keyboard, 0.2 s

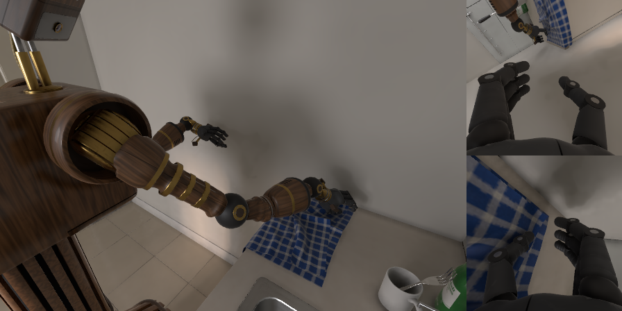R 449 623 730, 74 62 24, 66 -74 -11, 34, tips 0 -26 145, 23 25 147, 0 25 147, -23 25 147. L -59 447 1033, 85 27 -46, 4 82 57, 49, tips 0 34 145, 23 -33 147, 0 -32 147, -23 -33 147. Camera 1569, -1 45 89, 100 2 0

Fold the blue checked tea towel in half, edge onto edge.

R> a1 r3 s1 k1 q1 z10 thumb 0 -4 -1 index 0 3 0 middle 0 3 0 ring 0 3 0
